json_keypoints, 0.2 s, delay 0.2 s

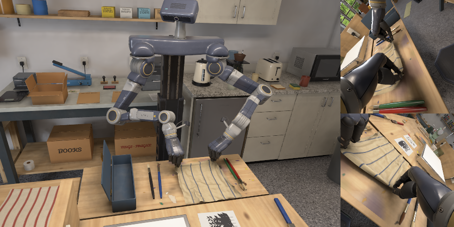R 428 -77 42, 2 0 -100, 98 20 2, 0, tips 14 38 125, 19 50 126, 7 45 63, -10 43 56, -22 42 51. L 415 117 46, 0 0 -100, -16 99 0, 0, tips 15 -39 125, 17 -53 126, 6 -45 62, -10 -43 56, -22 -42 51. Base. Camera 1336 -342 777, -87 21 -44, 21 98 5
{"right": {"points": [425.2, -77.4, 162.4, 417.7, -79.1, 42.2, 437.3, -75.2, 42.6], "thumb": [14.2, 38.1, 125.1], "index": [18.5, 50.4, 125.5], "middle": [6.6, 44.8, 62.7], "ring": [-10.0, 43.1, 55.8], "little": [-21.9, 41.8, 50.5]}, "left": {"points": [415.0, 116.6, 165.5, 413.6, 126.5, 45.5, 416.8, 106.8, 45.5], "thumb": [15.4, -38.9, 125.3], "index": [17.4, -52.6, 126.0], "middle": [6.5, -45.4, 62.5], "ring": [-10.4, -43.1, 55.7], "little": [-22.0, -42.0, 50.8]}, "base": [0.0, 0.0, 0.000]}

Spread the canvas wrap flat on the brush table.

{"right": {"points": [399.9, -77.4, 140.8, 391.9, -79.2, 20.7, 411.6, -75.3, 21.0], "thumb": [16.5, 53.5, 120.0], "index": [19.2, 37.3, 119.6], "middle": [6.6, 44.6, 63.3], "ring": [-10.2, 43.4, 55.6], "little": [-21.3, 41.3, 50.9]}, "left": {"points": [389.2, 116.7, 142.9, 387.6, 126.6, 22.9, 390.9, 106.9, 22.9], "thumb": [16.7, -54.5, 119.5], "index": [19.2, -37.9, 120.3], "middle": [6.5, -44.6, 63.1], "ring": [-10.7, -43.4, 55.6], "little": [-21.2, -41.3, 51.7]}, "base": [0.0, 0.1, 0.000]}
